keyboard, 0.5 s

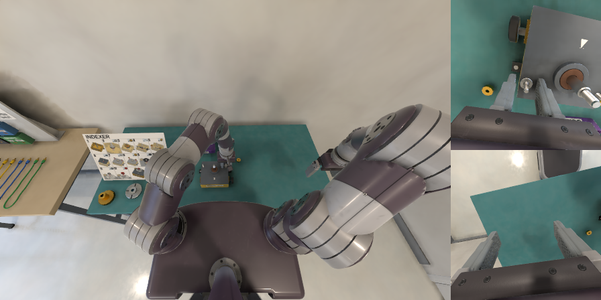R 390 568 255, 0 100 0, -100 0 0, 94. L 4 798 410, 0 100 0, -100 0 -3, 36. Base. Head 0 57. Camera 873, 0 84 54, 100 0 0

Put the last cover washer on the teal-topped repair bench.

L> f1 x20
